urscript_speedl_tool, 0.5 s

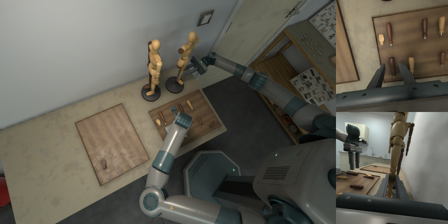R 218 900 611, -84 0 -54, -54 0 84, 22. L 159 955 233, -3 100 4, 88 0 48, 48. Base. Camera 1028, 13 93 35, 99 -14 0

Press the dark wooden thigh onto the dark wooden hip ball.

speedl(in_tool([-0.002, -0.001, 0.000, 0.00, 0.00, 0.00]), a=5) # right
rq_move(255) # right
speedl(in_tool([0.000, 0.000, 0.000, 0.00, 0.00, 0.00]), a=5) # left
rq_move(159) # left
set_base([0.000, 0.000, 0.000])
